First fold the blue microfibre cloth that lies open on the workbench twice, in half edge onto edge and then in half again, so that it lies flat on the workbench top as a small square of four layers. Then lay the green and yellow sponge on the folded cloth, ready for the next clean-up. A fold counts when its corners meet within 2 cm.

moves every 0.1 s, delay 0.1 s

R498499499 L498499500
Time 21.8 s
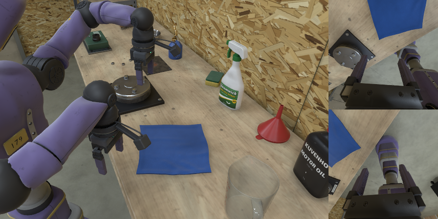C537 R468623358500600500463500407068e435587313 L485610433500600500463500407068e438568463

hold
L499500502499499499500
L501502507498497498500
L504505512496495498500
L506508515495493497500
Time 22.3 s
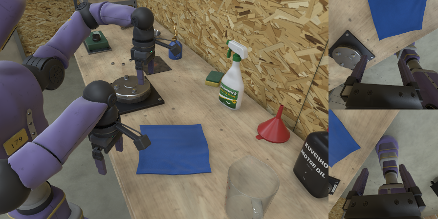C537 R468623358500600500463500407068e435587313 L486610435502600497466498406068e437572465

L507512516494492497500e498518508
L509517516492492497500e500522507
R498500499 L511522514492492498500e502528506
L513527509492493498500e508533503
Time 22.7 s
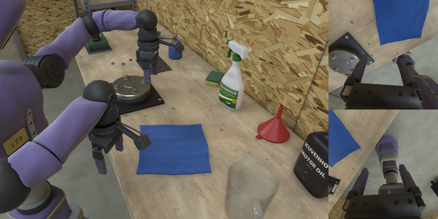C537 R468623358500600500463500407068e435587313 L491617442506599486477488403068e437582469

L516530501493496499500e512537499
L519532491494499499500e520538493
L521532481496501499500e524534487
L524527471498504498500e530530479
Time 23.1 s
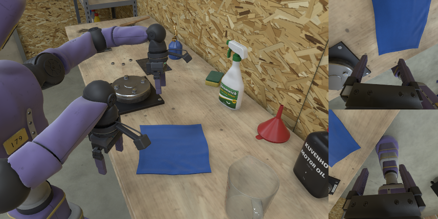C537 R468623358500600500463500407068e435587313 L500630441508597476481478404068e444596466

L528519462502508497500e534522472
L530512455505510495500e537512466
L531503451507509493500e536502462
L530497449509505492500e535493458
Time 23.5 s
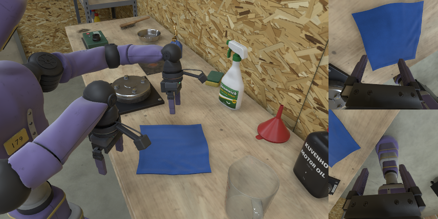C537 R468623358500600500463500407068e435587313 L513638424509597478469482407068e458602453

L528493449509500492500e529488457
L524492452507493492500e524483458
L520492457504488491500e519480462
L518491464502485491500e513482465
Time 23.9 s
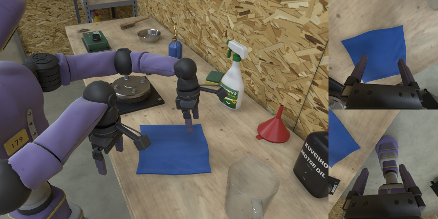C537 R468623358500600500463500407068e435587313 L525636402520598491472497404068e469595436

L516490472501485491500e509484469
L514489478500486490500e506485474
L512489484500487491500e504489477
Re501501501 L509489488499490492500e503491481
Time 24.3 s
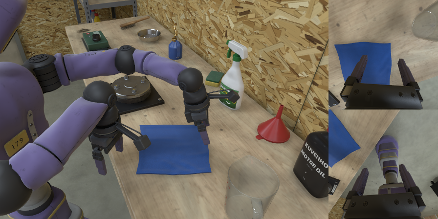C537 R468623358500600500463500407068e435586313 L533632391534594498493500400068e471588425

L506492492499493494500e501494485
L502494496500496496500
hold
hold
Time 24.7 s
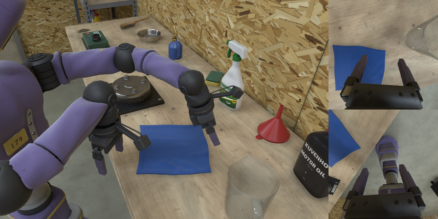C537 R468623358500600500463500407068e436587313 L536630388541591501502500400068e471586423

hold
hold
hold
L495499499
hold
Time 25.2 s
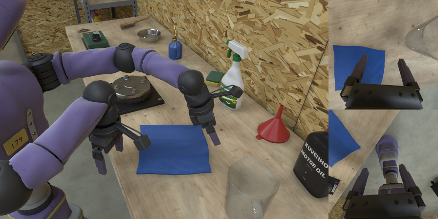C537 R468623358500600500463500407068e436587313 L535630388541591501502500400068e471586423

L496498500
hold
L497499500
hold
R498502500 L497502499e502508495
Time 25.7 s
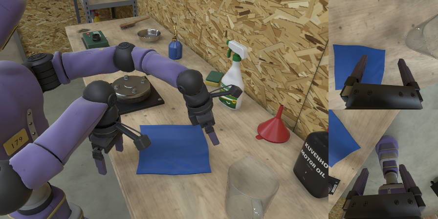C537 R468623358500600500463500407068e436587313 L535629388541591501502500400068e471586423

R498508500e502508500 L497508499e503522495
R499516499e502517500 L498517500e503534496
R499523499e502523499 L498524500e504538495
R498523499e503524500 L498523500500500500500e503536495
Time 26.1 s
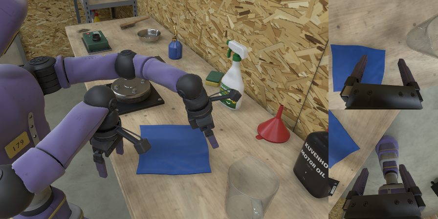C537 R468628358500600500463500407068e436593313 L535635388541591501502500400068e472598424

R498520499e503523500 L497520500e503533495
R498518500e503522500 L497518500500500500500e502531494
R498515500e503519500 L497515499e502527494
R498515500e503519500 L497515499e502529493
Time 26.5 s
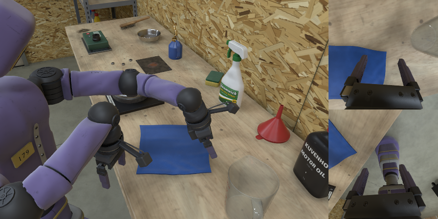C537 R468638358500600500463500407068e437603312 L535644388540592501502500400068e473612423

R498513499e503518500 L498512500e502530492
R498507499e502511501 Le502520491
hold
hold
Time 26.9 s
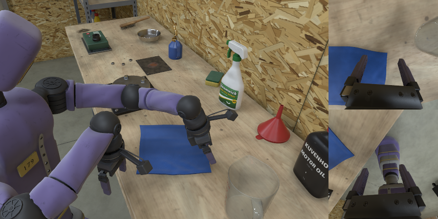C537 R468642358500600500463500407068e438607312 L535648388540592501502500400068e473620422

hold
hold
R502503507500497496494e502496505 L497502500500500501493
R506506516499494492483e504494510 L497504500500500502481
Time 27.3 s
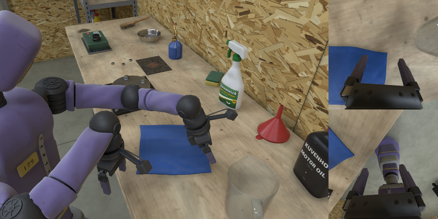C537 R468642358501600500463500407068e438607313 L535648388540592501502500400068e473620422

R510510526498490487500e507498517 L497506500500500502500
R513513533497487484487 L497507500500500503473
R514514536497486482500 L497507501500500504500
R514514536498486481490 L497507500500500504494
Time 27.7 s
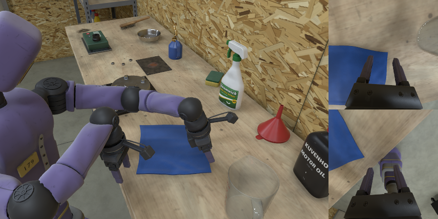C537 R473647370521598497479502402041e441606322 L535652388536593501502500400037e473621421

R514513535498487482500 L496505499500500503500
R513512532498488484496 L496504499500500502496
R508508524499490488500 L497503500
R504504514499494492500 L498502500500500501500
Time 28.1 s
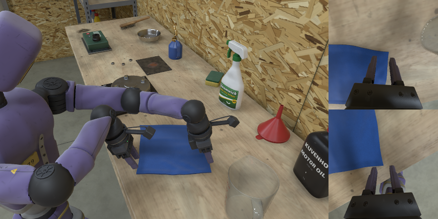C537 R480653385544590500498501400027e444608332 L534654388532595501502500400027e474621419

R501502506500497496500 L497500500
hold
hold
hold
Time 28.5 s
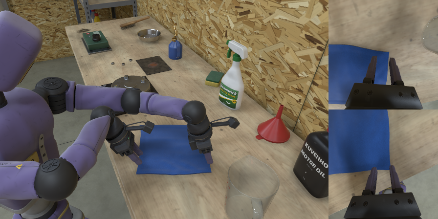C537 R481654388548588501502500400027e444609333 L534655389531595501502500400027e474621419

hold
hold
R498499499
R497499499
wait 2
R499499499
R499500499 L498500500
R499507499 L498507500
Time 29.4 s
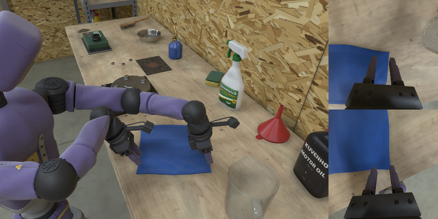C537 R481654388548588501502500400027e444609333 L534655389531595501502500400027e474621419

R499514499500500499500 L497514500
R499518499 L497518500
R499519499 L498518500
R499515499 L497514499
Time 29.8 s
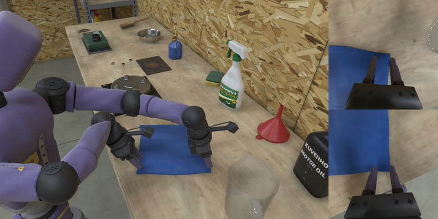C537 R481661387549587501502500400027e444613333 L535661389531595501502500400027e473625419

R499509499 L497508499
R498504499 L497503500
hold
hold
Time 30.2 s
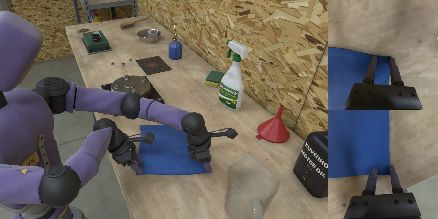C537 R481665387549587501502500400027e444614333 L535665389531595501502500400027e473626419

L498499500
hold
L497500500
R499500500 L498501500
R499501500499500500490 L498501500500500500490
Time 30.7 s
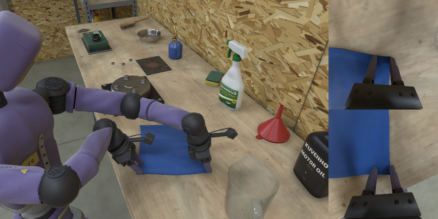C537 R481664387549587501502500400027e444614333 L535665389531595501502500400027e473626419

R499500501500500500490 L498501501500500500490
R499500502500500500500 L498502502
R499500502500500500497 L498502503
R499500502500500500492 L498501503500500500491
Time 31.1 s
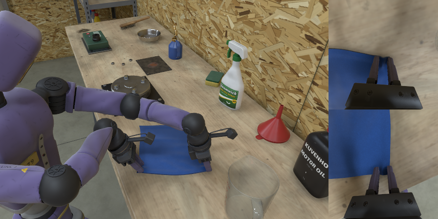C537 R481665388549587501502500400015e444614334 L535666389531595501502500400017e473627419

R499500502 L498502503500500500491
R499501502500500500497 L498502503500500500497
R499501502 L498502503
R499500503 L498502503
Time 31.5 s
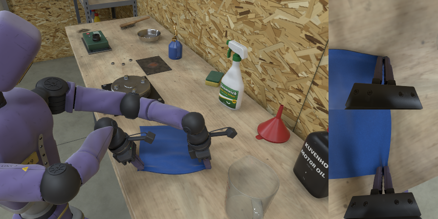C537 R482665389549587501502500400004e444615336 L535666390531595500502500400004e472627420

R499501503 L498502504
R499501502 L498502504
L498502502500500500490
hold
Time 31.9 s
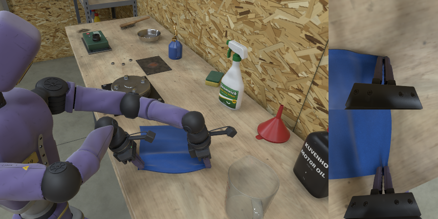C537 R482665390549587501502500400004e444615337 L535666391531595500502500400003e472627421

hold
R497494493 L497496494
R496489486500500499500 L496490487
R496490480 L495489480501500498500
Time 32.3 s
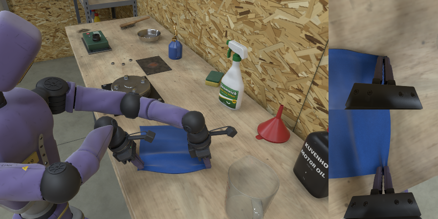C537 R481663387549587501502500400004e444613333 L535664389531595500502500400003e473626419

R495493477 L494492477
R495496479500500499500 L494496479500500498500
R496499483 L495498484
R498500491 L496499491
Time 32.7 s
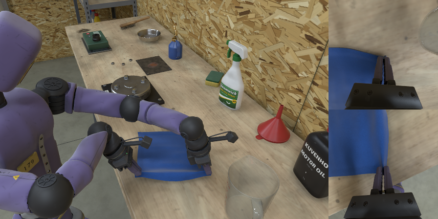C537 R480661379550586501502500400004e443612325 L533662380534594501502500400003e473625414

hold
R498499499 L498499500
R498499499
hold
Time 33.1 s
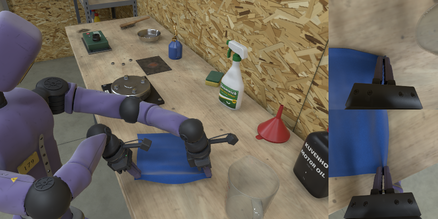C537 R480661378550587501502500400004e442611324 L534662379533594501502500400003e473625413

hold
R498491502502499500500 L497491503
R498483506505498500500 L497482506499500500500
R499478510506497500500 L498477511498500501500
R499477514506496501500 L498476515498500501500
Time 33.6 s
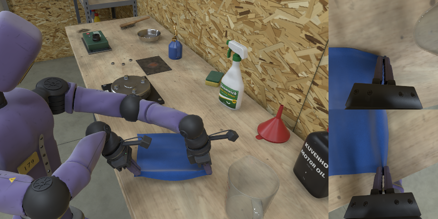C537 R480657380550587506504504400003e442609323 L533657381533594500502499400003e474623416

R499478521507496501500 L498477522498500501500
R500479527508495501500 L498479528498500501500
R500484532508495501500 L499483533497500501500
R500490536509495500500 L499489536497500501500
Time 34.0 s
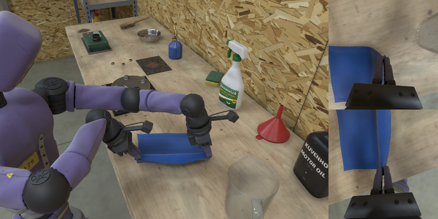C537 R481647390547586518511515402003e443607329 L534648392532595496502495400003e473620424

R500498537509495500500 L499498538497500501500
R499505537509495501500 L499505538498500501500
R499513533509495501500 L499512535498500501500
R499517527508495500500 L498516528498500501500
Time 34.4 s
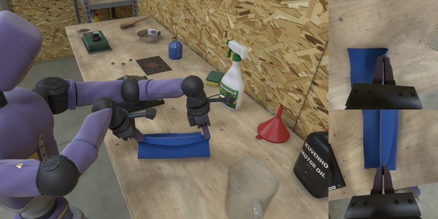C537 R481648407544584532517527405003e444611338 L535648409530595492502491400003e470621434

R499511515505497499500 L498511515
R498503504 L498503504499500500500
R498500499
L497499499
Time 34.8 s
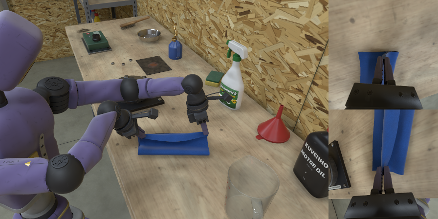C537 R482652412543581539521533408003e444614340 L535652415529595490502489401003e469622437

hold
hold
hold
hold
R498509506503497501500 L498509509499500500500
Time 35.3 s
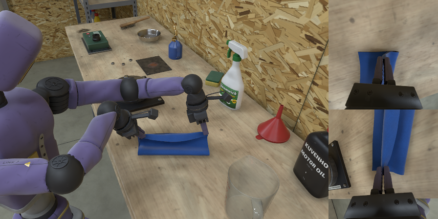C537 R482652412543581539521533408003e444614340 L535652415529595490502489401003e469622437

R498519513506496501500 L498520517498501501500
R498522512506496501500 L497522515e497504505
R497518507505497501519 L497518509499500501519
R497510502503498500500 L497509503
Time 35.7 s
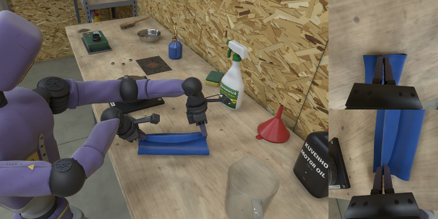C537 R482660417540579546525539412003e444620342 L535660421528595488501487401003e467625440

L497502500
hold
hold
hold
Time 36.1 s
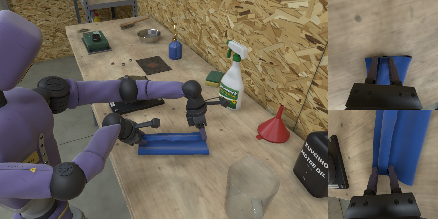C537 R482662417539578548526541413022e443621342 L535662421527595488501487401022e467625440

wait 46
R498497499 L497496500
R498490499 L497488499500502500500
R498481499499500500500 L496479499500506500500
R497471495496499501500 L492472498502514500500
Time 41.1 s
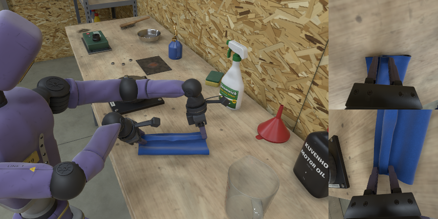C537 R482659417539578548526541413022e444619342 L535659421527595487499487401022e467623440

R495465488493497501500 L486471498504522500500
R491469475492497501500 L476481496504526500500
R487477464492497502500 L466493494504527501503
R485482458491497502500 L461501494505527501500
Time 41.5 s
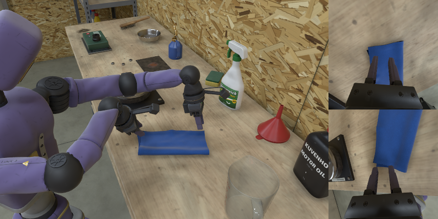C537 R479646410536584541528532410022e444609335 L528649420522596484467492406022e465621446

R485484456491497502500e496490472 L461503495504527501504
R485484456491496502500 L461504495504527502500
R485485456491496502500 L461504495504527502500
R485485455490497502500 L461504495504527502500
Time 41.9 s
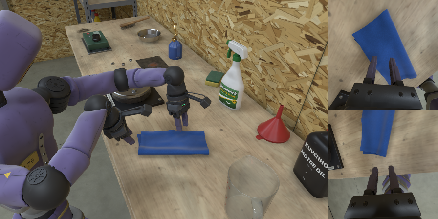C537 R473638391532589532533522408022e441604321 L511651418515597483432497427026e458622455

R485485455490497502500 L461504495504527501503
R485484456491497503500 L461503495504527501500
R485484456491497503500 L461503495504527502500
R485485458491497502500 L462504496504527502500
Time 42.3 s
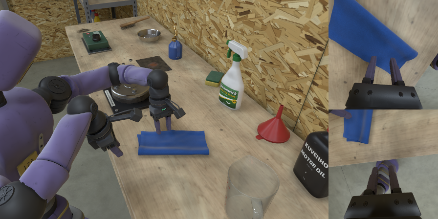C537 R467631372528594521537510408022e434599309 L495652416507599485409501459029e451619461

R486487462491498502500 L463504496504526502503
R490491472494499502500 L469503497503522501500
R494494483496499501500 L478502498502516501500
R497497492 L488501499501508501500
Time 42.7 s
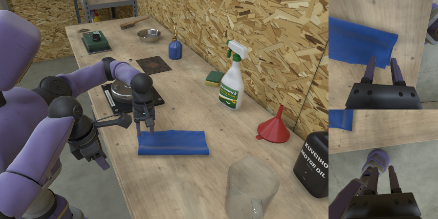C537 R462627358525596513539502408022e429597302 L481654415502599489400501494032e447616464

L495500499
hold
hold
R498499499
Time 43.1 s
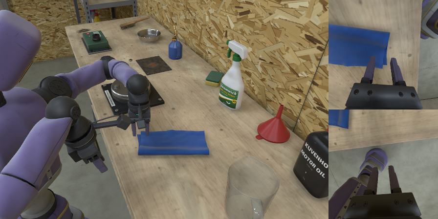C537 R462626357525596511540501408022e429596302 L480654414500599489400500498032e447616464

hold
L499499499
hold
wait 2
L502507501
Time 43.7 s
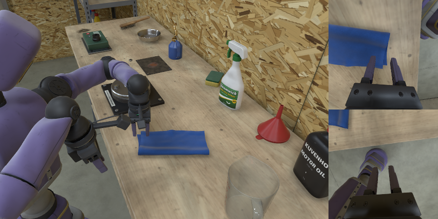C537 R462626357525596511539501408022e429596302 L480654414500599489400500498032e447616464

L505515503
L505519503
L504520503
L501516501
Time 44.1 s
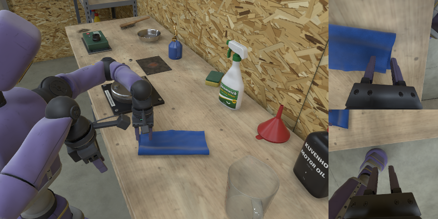C537 R462626357525596511540501408022e429596302 L483662416500599489400500498032e447618464

L499510500
hold
hold
hold
